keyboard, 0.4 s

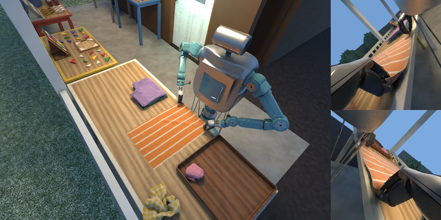R 175 1144 1052, -3 96 -28, -12 -28 -95, 6, tips 15 37 124, 21 58 126, 4 59 125. L 379 1146 764, -28 96 4, 95 28 -15, 6, tips 15 -37 124, 23 -57 126, 4 -59 126. Base. Camera 1970, 3 77 64, 100 -4 0

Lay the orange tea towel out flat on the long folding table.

R> d1 w3 i1 z27 thumb 0 -5 0 index 0 4 -1 middle 0 4 0 L> d2 r1 l1 z26 thumb 0 4 0 index -1 -3 -1 middle 0 -3 -1
